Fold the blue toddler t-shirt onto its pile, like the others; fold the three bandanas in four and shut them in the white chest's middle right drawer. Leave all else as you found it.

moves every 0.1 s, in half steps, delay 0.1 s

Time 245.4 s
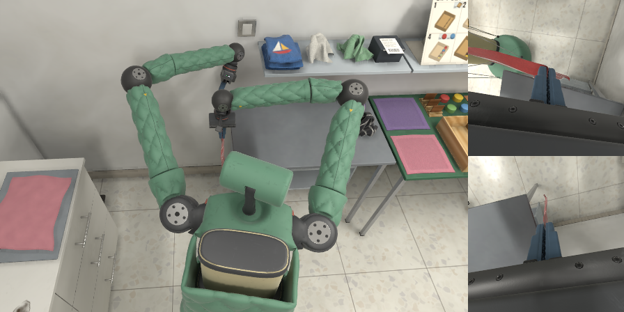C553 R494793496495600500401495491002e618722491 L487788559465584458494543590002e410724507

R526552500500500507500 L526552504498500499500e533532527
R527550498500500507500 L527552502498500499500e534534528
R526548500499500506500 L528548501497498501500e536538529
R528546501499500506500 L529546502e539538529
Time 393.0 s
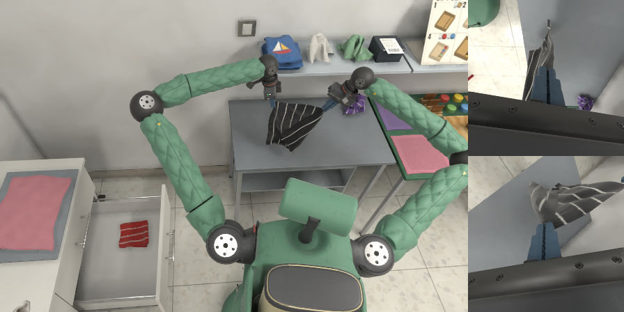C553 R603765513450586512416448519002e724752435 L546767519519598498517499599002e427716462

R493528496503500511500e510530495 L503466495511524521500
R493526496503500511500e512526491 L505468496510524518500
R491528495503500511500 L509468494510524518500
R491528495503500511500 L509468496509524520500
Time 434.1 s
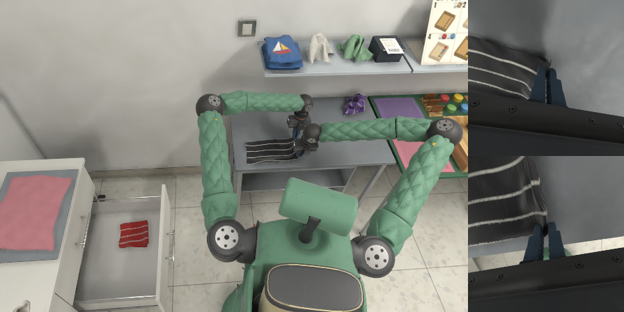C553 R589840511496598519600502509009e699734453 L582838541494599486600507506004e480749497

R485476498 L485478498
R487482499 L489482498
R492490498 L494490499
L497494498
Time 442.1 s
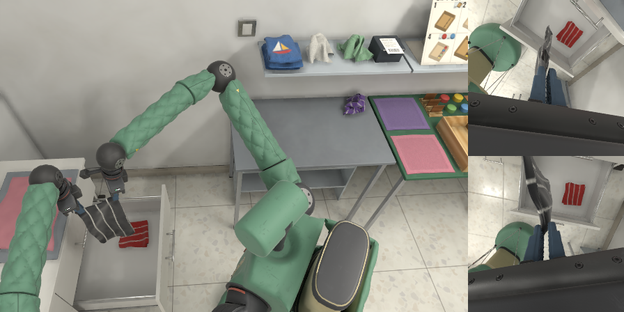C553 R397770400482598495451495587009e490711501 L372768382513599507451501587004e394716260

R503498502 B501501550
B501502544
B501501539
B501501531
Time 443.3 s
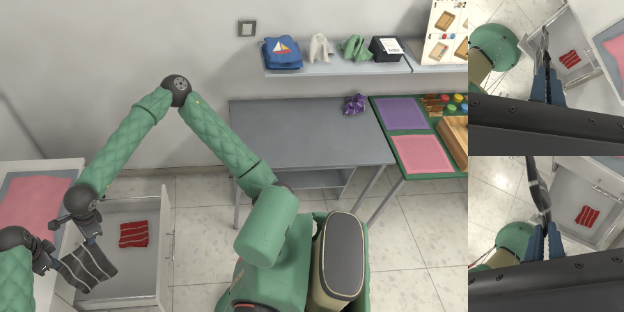C553 R387770363484598491432495573009e454711482 L367768339511599509432501574004e417716225

hold
hold
hold
R502498504 L502498504
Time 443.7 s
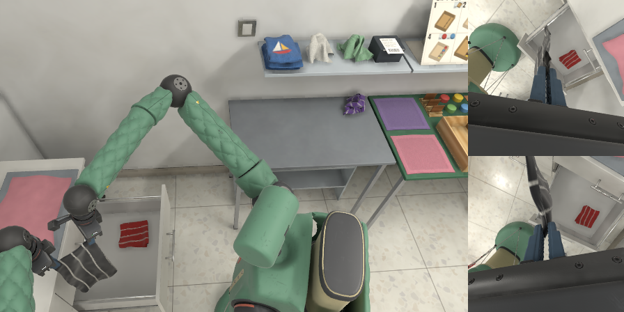C553 R387770363484598491432495573009e454711482 L367768339511599509432501574004e417716225

R501502517500498500500 L503502514500498500500
R499508532500494500500 L502508527500494500500
R495514551501490503500 L502514543501490503500
R493520561501488503500 L500520554501488503500e475496548
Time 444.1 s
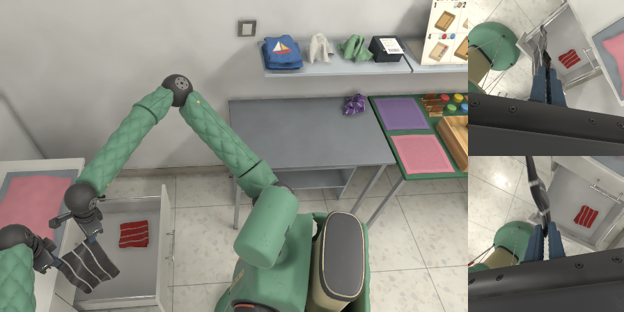C553 R387771366484598491431495572009e455713484 L367769341511599510431501572004e415716227

R493524564501488503500 L499524556501488503500
R493526561501488503500 L501526552501488503500
R490530558502486501500e510538537 L500528549501486503500
R490532555502486501500e509536531 L499530547501486503500
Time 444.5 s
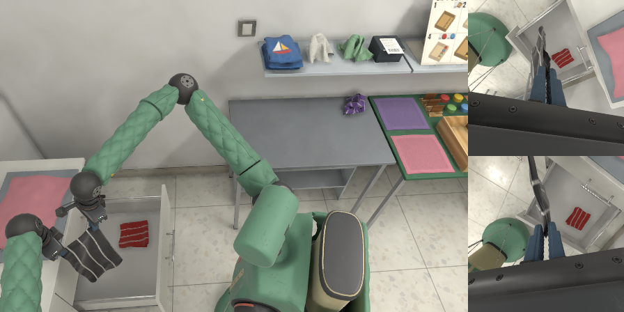C553 R385776379483598490424494565009e459720495 L367775353509599510425500566004e412715236

R491532553501488503500 L500532542502488504500
R490534550501488503500 L501534540502488504500e478508540
R491534546501486503500 L502534539502486501500e480506540
R490536543501486503500 L502536534502486501500e479508541
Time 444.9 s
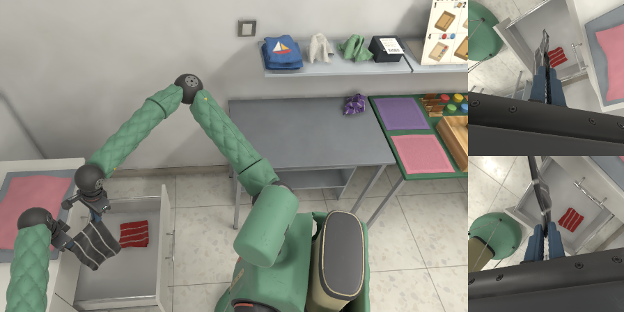C553 R382784391483598488418492557004e463727502 L367783363505599512419497558004e408715243

R489538538502488501500 L501536529501488503500
R487538532502488501500 L503538525501488503500
R486538527501486503500 L502542523501486503500
R484542526500484504500 L503542518501484503500e484512530
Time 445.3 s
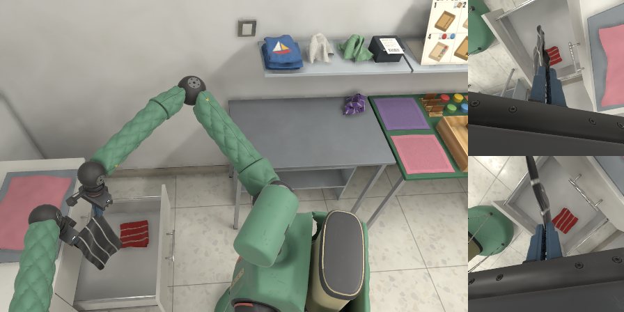C553 R379793399483598487413491549004e465734507 L368792370503599513414496550004e406715249

R485544524500484504500 L502542515500484504500e487508529
R485546521500482504500 L503544514500482504500e485510528
R484550518500480504500 L502550513500480504500e483512532
R485552517498482503500 L502552513500482504500e483512534
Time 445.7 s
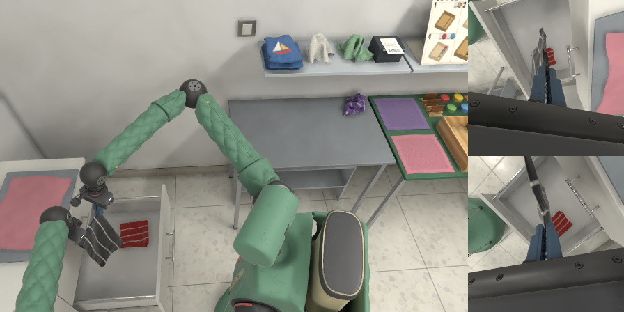C553 R376803405482597485408489537004e466741511 L369802375499599513408494539004e404716254

R483554516498482503500 L503556511498482503500e482516536
R483556516500482504500 L502554508498480503500e481518535
R484556511500482504500 L500554507500482504500e482516536
R485558509500482504500 L500556507500482504500e481518538
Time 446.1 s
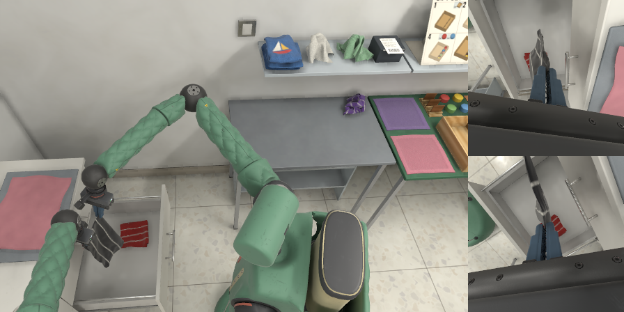C553 R372816409482596481404487524004e465749513 L369815378495599511404492525004e402717260

R485558509498482503500 L501558506500482504500e481520538
R483556508498482503500 L503556507500482504500e482520541
R485558505500484504500 L502556504498482503500e477534533
R486558503500486504500 L502558504499484502500e468560518
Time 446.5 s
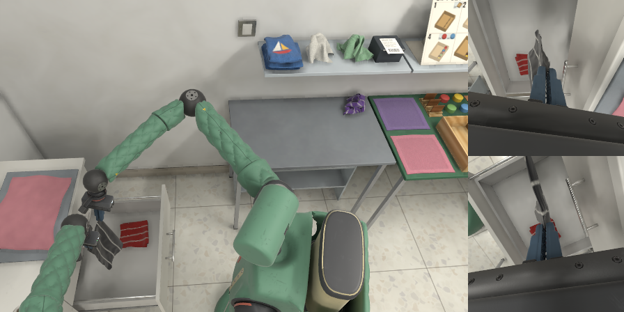C553 R368829411482596477402484511004e464757514 L370828381490599509401489512004e399718267

R486556503499488502500 L501558503499488502500e468562518
R486556503497490501500 L499558502499490502500e475548529
R489558503496490502500 L500556504498490503500
R488556504498490503500 L498556503498490503500e475556522
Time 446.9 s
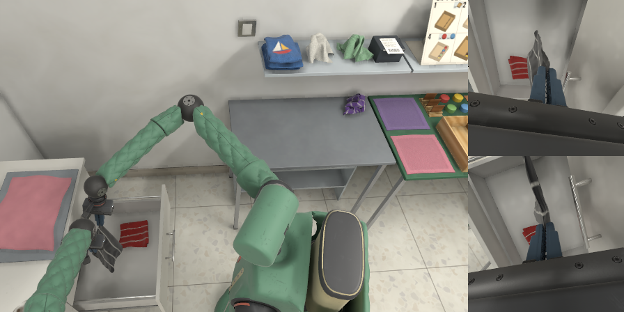C553 R365842413483595475401483501004e461765513 L370841382489599507401488503004e395727271

R487554502499490502500 L498556503497492501500e470576510
R488554500497492501500 L496556500497492501500
R490544501499494502500e482530487 L496546500499492502500
R494530501499494502500 L499530502499494502500
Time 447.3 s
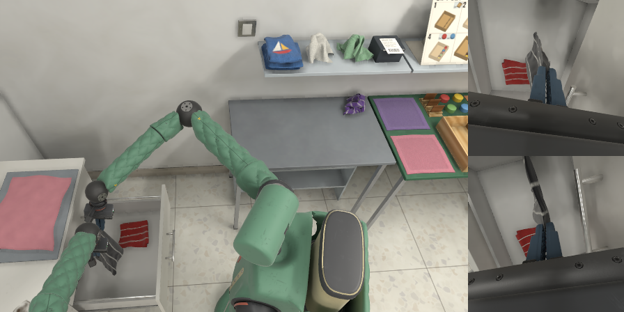C553 R362855413484595471402482495004e459772512 L369854384487599504401487496004e390737274

R498512499 L501514498
R503502499
hold
hold
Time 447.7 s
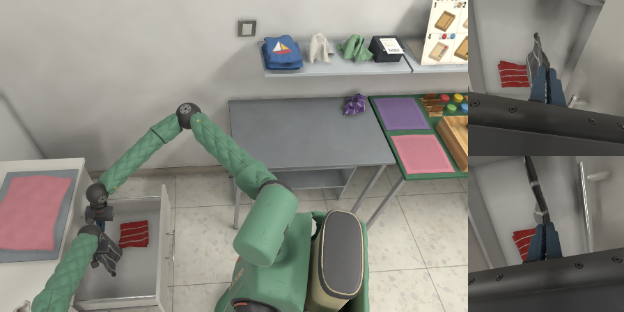C553 R361860414484594470402481492004e459774512 L369859384486599503401487494004e390739276

hold
hold
R500498496 L499498497
R499496494 L499498494
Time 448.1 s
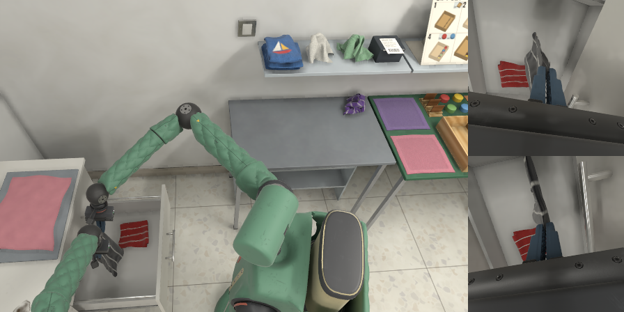C553 R361860414484594471402481492004e459774512 L369859384487599503401487494004e390739276

R499496494
hold
hold
hold
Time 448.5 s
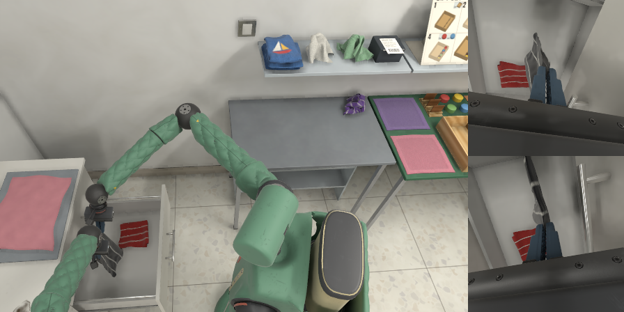C553 R361860413484594471402481492004e458774511 L368859383487599503401487494004e390740276

hold
hold
hold
hold
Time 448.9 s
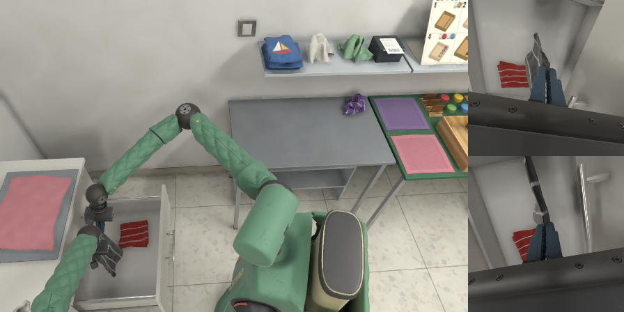C553 R361860413484594471402481492004e458774511 L368859383487599503401487494004e390740276

hold
hold
R501504498 L498504496
R501514498 L494512494503498499500
R504524498 L497522493
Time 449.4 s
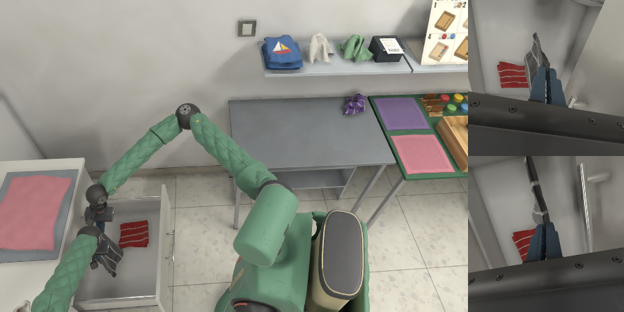C553 R361861413484594471402481492004e458775511 L368860383487599503401487494004e389740276

R506526499 L505526496e491526511
R516528501501500498500 L515528498501500498500
R525524501 L525524501e487546502
R528524501502500497500 L529524499499500497500e486562489
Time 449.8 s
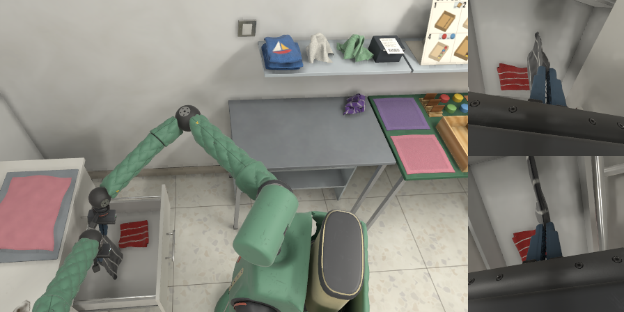C553 R363867413485594471402482492004e458777511 L369866383488599504401488493004e388743276

R528522501500500496500 L529524499500500496500e489552495
R531524500500500496500 L531524500501500494500e492538502
R531522503500500496500 L532520501500500496500
R531518503501500494500 L532520501500500496500
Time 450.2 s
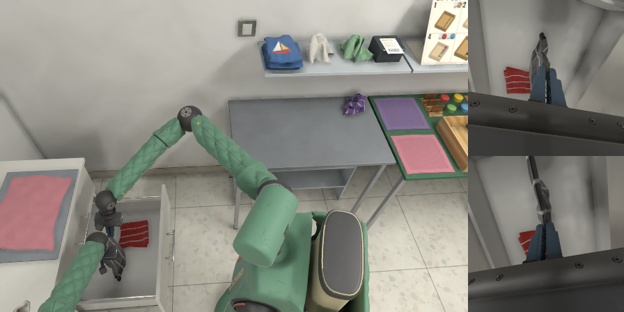C553 R369873414488595471401485492004e460780513 L375871383491600504401491493004e387751274

R532520501501500494500 L532520501501498494500
R531520500501500494500 L531520500500498493500
R531520500500500493500 L531520500500500493500
R531520500500500493500 L532522501501500494500
